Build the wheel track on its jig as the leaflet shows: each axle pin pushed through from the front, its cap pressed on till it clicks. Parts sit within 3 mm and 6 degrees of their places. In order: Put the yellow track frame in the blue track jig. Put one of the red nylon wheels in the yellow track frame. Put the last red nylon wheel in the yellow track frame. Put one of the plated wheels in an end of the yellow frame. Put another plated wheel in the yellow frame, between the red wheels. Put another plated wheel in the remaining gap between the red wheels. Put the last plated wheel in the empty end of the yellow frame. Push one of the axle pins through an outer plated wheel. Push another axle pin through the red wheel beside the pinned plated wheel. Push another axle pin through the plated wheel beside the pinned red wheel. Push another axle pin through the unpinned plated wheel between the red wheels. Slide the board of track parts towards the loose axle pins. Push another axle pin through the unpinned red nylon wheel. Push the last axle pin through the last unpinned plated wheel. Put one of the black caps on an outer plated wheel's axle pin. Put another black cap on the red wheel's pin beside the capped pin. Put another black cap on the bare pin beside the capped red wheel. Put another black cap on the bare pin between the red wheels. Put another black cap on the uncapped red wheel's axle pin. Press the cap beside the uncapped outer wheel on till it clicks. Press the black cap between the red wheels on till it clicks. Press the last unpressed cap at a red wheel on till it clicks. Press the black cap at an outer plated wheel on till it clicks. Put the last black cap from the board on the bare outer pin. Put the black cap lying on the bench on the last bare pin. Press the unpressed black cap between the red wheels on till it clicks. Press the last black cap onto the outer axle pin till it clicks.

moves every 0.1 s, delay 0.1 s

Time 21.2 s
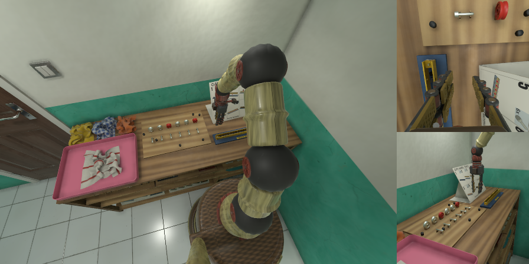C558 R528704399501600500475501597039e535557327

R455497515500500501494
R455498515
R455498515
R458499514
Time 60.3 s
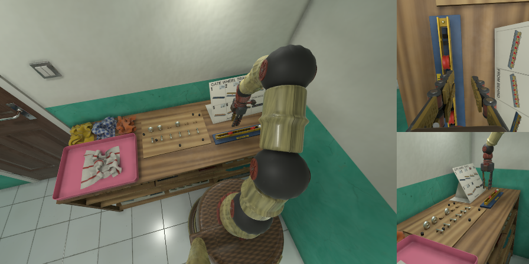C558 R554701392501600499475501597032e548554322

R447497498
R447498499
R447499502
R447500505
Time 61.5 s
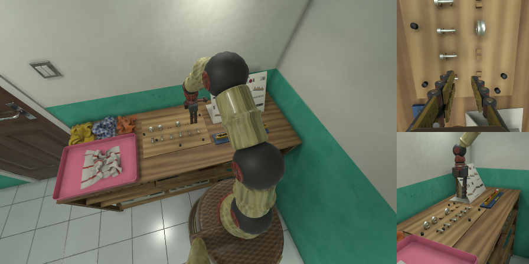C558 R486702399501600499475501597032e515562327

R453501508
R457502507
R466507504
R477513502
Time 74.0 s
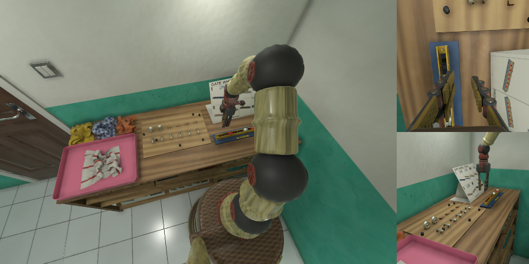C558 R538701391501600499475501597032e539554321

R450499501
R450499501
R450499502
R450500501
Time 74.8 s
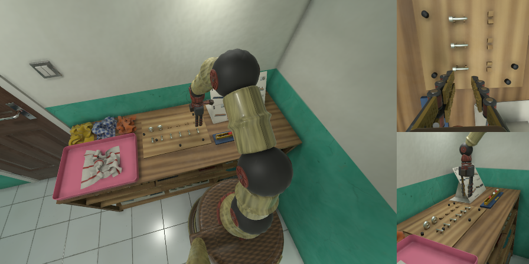C558 R495701393501600499475501597032e518558323

R452500501
R451500501
R451500501
R451500501
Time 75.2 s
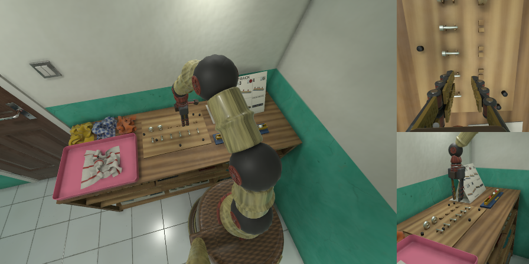C558 R473702393501600499475501597032e507563324

R451500501
R451499501
R452500501
R455500501
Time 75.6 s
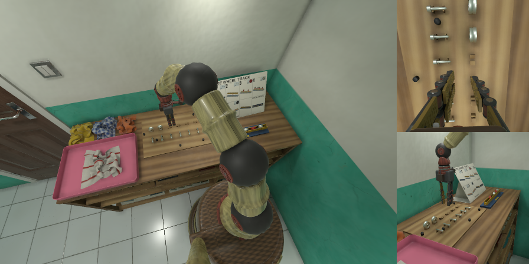C558 R451703394501600499475501597032e496569325

R459502500
R469507500
R480513500
R491518500
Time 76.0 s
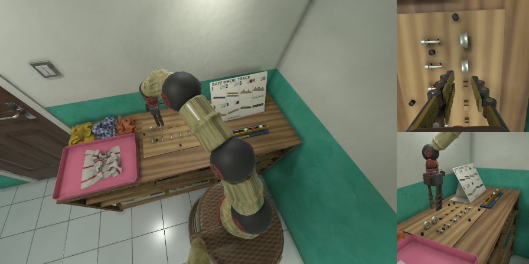C558 R436706395501600499475501597032e488577327

R498520500
R501518499
R502515499
R502510499
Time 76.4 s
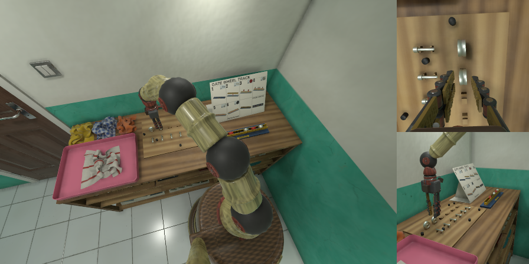C558 R434714395501600499475501597032e486582329

R501505499
R501501499
hold
hold
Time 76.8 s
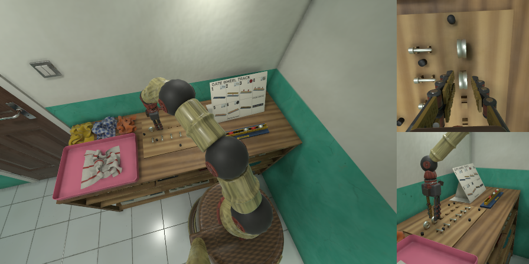C558 R434717395500600499475501597032e486583330

hold
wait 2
R503498500
hold
hold
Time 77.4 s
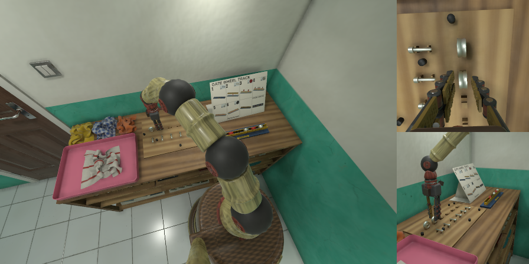C558 R434717395500600499475501597032e486583330

hold
R502498499501500500476
hold
hold
hold
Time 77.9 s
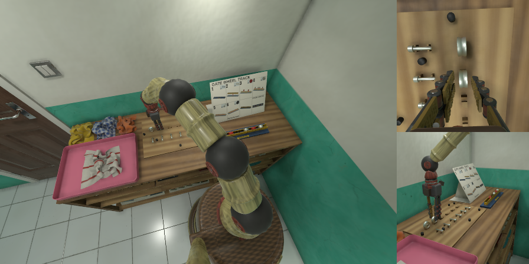C558 R434717395500600500475500597031e486583329

hold
hold
hold
hold
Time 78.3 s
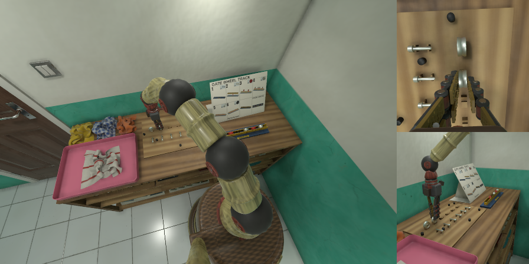C558 R434717395500600500475500597016e486583329

hold
hold
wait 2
R501494499
R501489499
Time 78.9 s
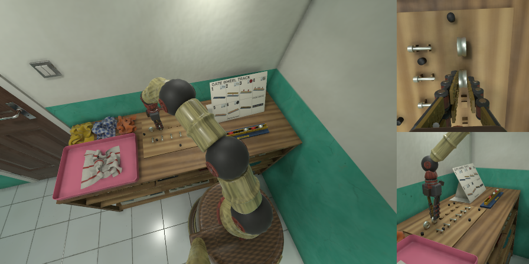C558 R434717395500600500475500597016e486582329

R501482499
R502477499
R507474499
R515476499
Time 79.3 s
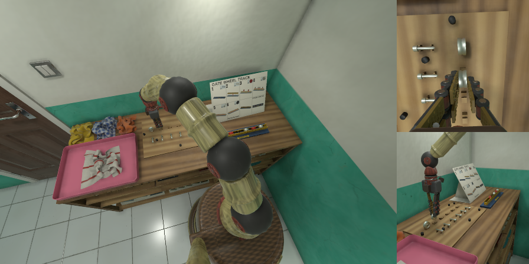C558 R435710395500600501475500597016e489577327

R530483498
R544491498
R551495498
R552496497
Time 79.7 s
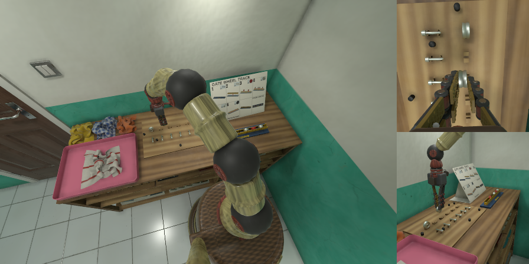C558 R449704395500600501475499597016e498569325

R552496497
R552496497
R552495498
R552495497
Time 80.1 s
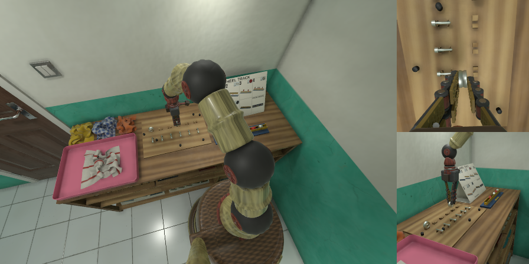C558 R471703394499600501475499597016e509562324

R552496497
R551496497
R551497496
R551496497
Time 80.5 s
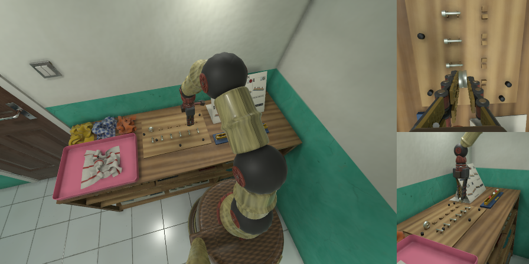C558 R492702393499600500475499597016e520558322

R552496498
R552496498
R552496498
R552496498
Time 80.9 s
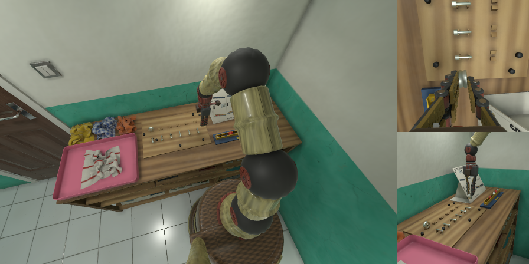C558 R514702392499600500475500597016e531555321

R551496497
R551497495
R550498494
R550499492
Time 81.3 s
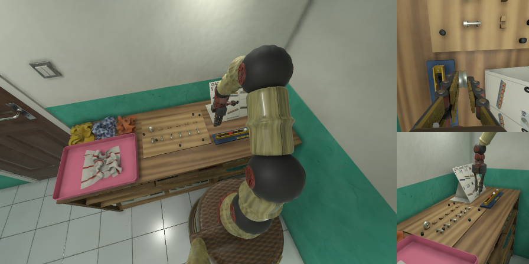C558 R536701390499600500475500597016e541553319

R549499491
R546500490
R542500490
R537501491
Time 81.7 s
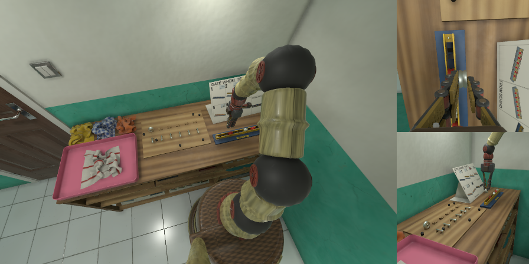C558 R556702386499600500475499597016e550552318

R530503493
R522505495
R513508498
R506511499
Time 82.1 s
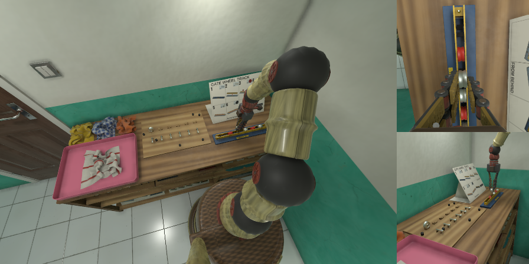C558 R568704384500600500475500597016e555554319

R502510499
R501505500
R500500499500500500500
hold
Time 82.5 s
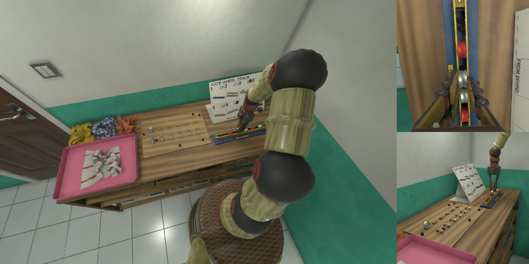C558 R570708384500600500475500597016e556556320

hold
hold
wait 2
R498499499
hold
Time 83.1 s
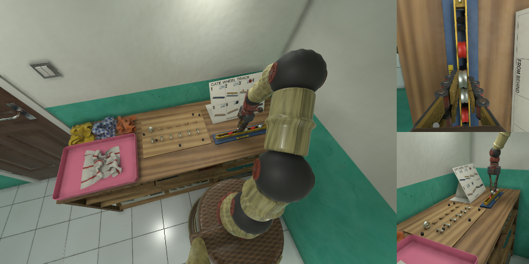C558 R569708384500600500475500597016e556556321

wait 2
R499498499
R499500499
R499501500
R499502500
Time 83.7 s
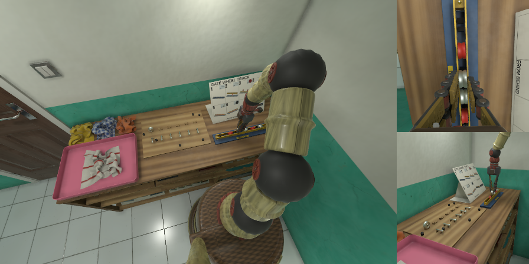C558 R569709384500600500475500597016e556557321

R499502499
R499503498
R500504499
R500504499
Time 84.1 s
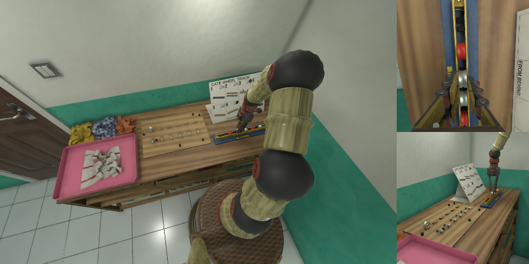C558 R569711384500600500475500597016e556558322

R500504499
R499504499
R499503499
R499503499
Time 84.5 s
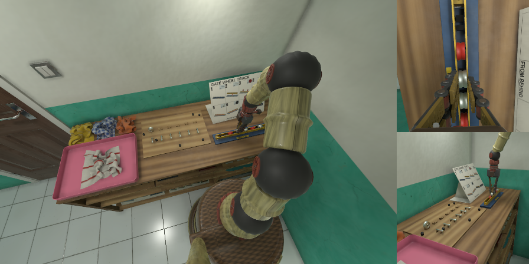C558 R569713385500600500475500597016e556559324

R500502498
R500501498
R500500499
R499500499
